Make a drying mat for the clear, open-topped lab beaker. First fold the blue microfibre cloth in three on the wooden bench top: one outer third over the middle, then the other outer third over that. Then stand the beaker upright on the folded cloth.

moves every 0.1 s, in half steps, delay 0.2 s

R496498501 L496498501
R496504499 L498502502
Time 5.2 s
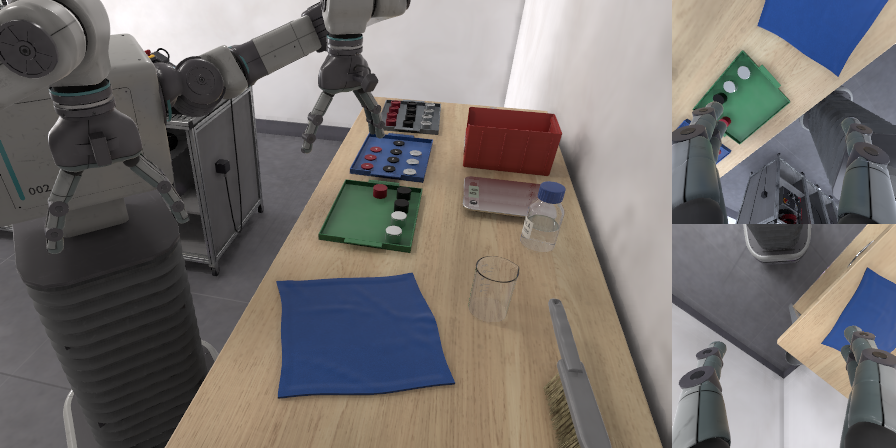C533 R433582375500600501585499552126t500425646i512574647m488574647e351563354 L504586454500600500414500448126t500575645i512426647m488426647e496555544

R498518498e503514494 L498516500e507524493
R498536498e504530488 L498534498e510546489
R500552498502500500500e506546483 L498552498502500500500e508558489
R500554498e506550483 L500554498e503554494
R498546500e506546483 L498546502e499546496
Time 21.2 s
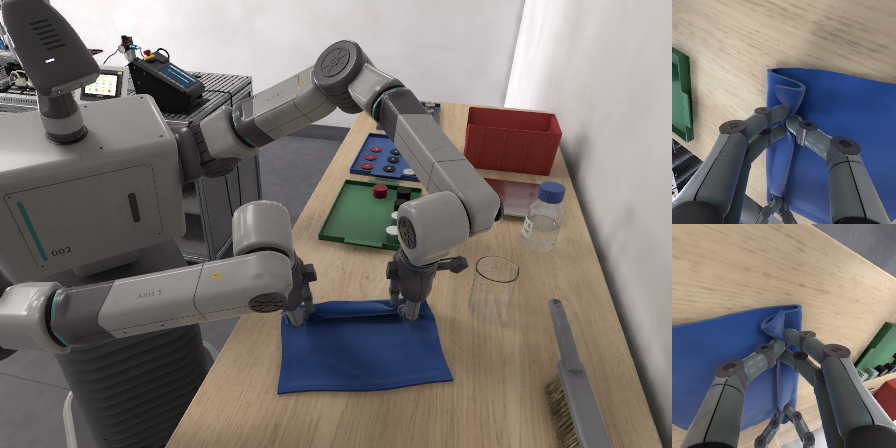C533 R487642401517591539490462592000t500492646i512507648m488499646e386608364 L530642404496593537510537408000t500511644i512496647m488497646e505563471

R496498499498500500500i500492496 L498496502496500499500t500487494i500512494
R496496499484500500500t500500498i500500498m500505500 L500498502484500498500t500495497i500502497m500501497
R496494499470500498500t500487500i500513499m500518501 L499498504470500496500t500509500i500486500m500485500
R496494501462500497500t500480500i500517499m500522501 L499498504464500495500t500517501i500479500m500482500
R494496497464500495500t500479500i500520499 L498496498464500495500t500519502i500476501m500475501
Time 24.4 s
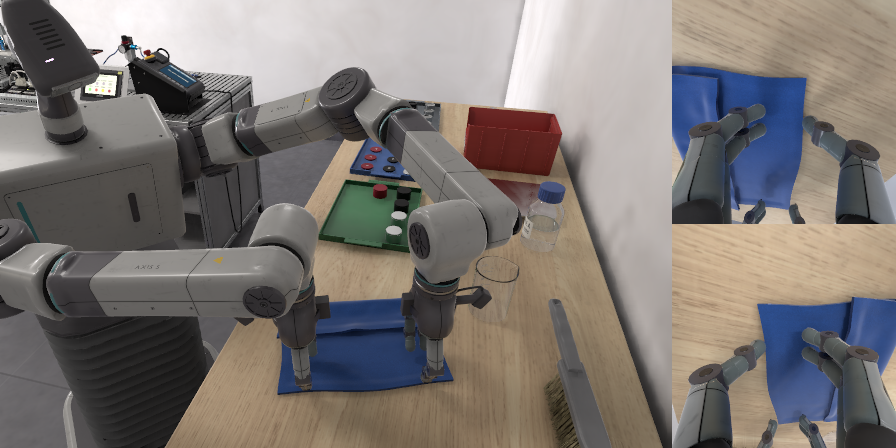C533 R490643370507600507491493599040t500471646i512528647m488528647e392596372 L534643374500600504509504401040t500529645i512472647m488472646e508573462

hold
hold
hold
hold
R494496503 L495496503
hold
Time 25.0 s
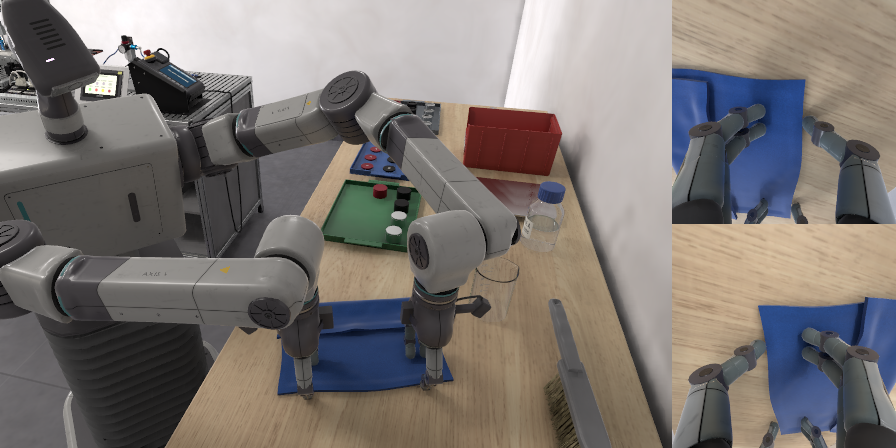C533 R490645369505600507492494599040t500471646i512528647m488528647e393597374 L534645373500600505508505400040t500529645i512472647m488472646e508574461

hold
hold
R494500501t500505500i500495500m500495500 Lt500495500i500505500m500504500
R494502501 L498500502
R496504501t500505500i500495500m500495500 L498504502i500505500m500504500
R496506501t500505500i500495500m500495500 L498508502t500495500i500505500m500504500
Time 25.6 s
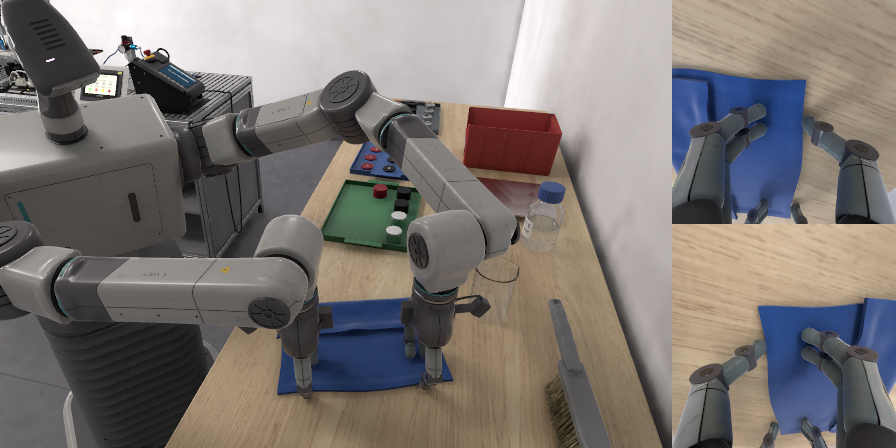C533 R490646369505600506492494599036t500473646i512526647m488526647e393597373 L534645373500600505508505400036t500527645i512474647m488474646e508574462

Rt500505500i500495500m500495500 L498508502t500495500i500505500m500504500
Rt500505500i500495500m500495500 Li500505500m500504500
Rt500505500i500495500m500495500 Lt500495500i500505500m500504500
R498508502t500505500i500495500m500495500 Lt500495500i500505500m500504500
Rt500505500i500495500m500495500 Li500505500m500504500
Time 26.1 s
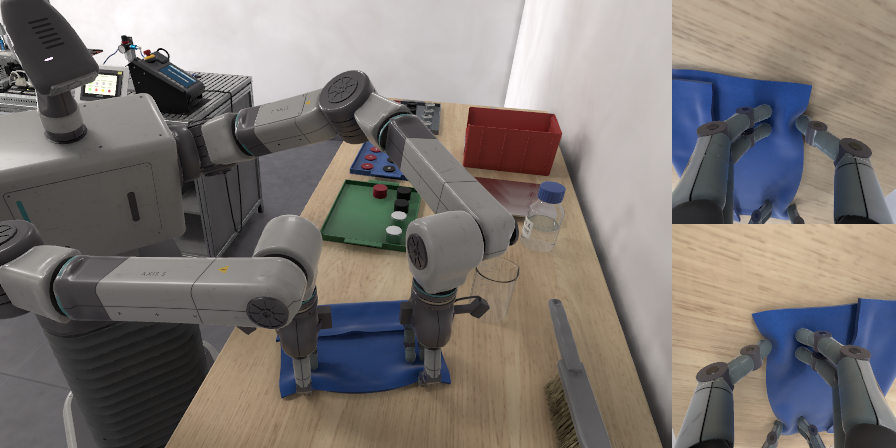C533 R490646369505600506492494599025t500478646i512520647m488520647e393598374 L534646373500600504508504400025t500521645i512479647m488479646e508574461

R497506504t500505500i500495500m500494500 Lt500495500i500505500m500504500
Rt500505500i500495500m500494500 Lt500495500i500505500m500504500
R496504501t500505500i500495500m500494500 Li500505500m500504500
Rt500505500i500495500m500494500 Lt500495500i500505500m500504500
Rt500506500m500494500 L498506502t500495500
